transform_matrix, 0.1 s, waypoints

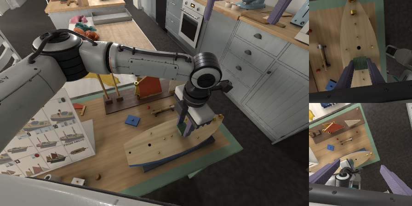R 501 -121 474, 0 0 -100, 0 -100 0, 128. L 390 -57 139, 0 0 -100, -85 -52 0, 40. Base. Head 9 51. Camera 145 12 568, 62 10 -77, 16 -99 0
right matrix: 1.000 0.000 0.000 0.501 0.000 -1.000 0.001 -0.121 0.000 -0.001 -1.000 0.474; gripper: 0.128
left matrix: 0.522 -0.853 0.003 0.390 -0.853 -0.522 -0.001 -0.057 0.002 -0.002 -1.000 0.139; gripper: 0.040
base: 0.000 0.000 0.000
head: 0.164 0.885

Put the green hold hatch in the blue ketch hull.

right matrix: 1.000 0.000 0.001 0.501 0.000 -1.000 0.001 -0.121 0.001 -0.001 -1.000 0.473
left matrix: 0.527 -0.850 0.004 0.390 -0.850 -0.527 0.000 -0.059 0.003 -0.003 -1.000 0.133; gripper: 0.035
base: 0.000 0.000 -0.001
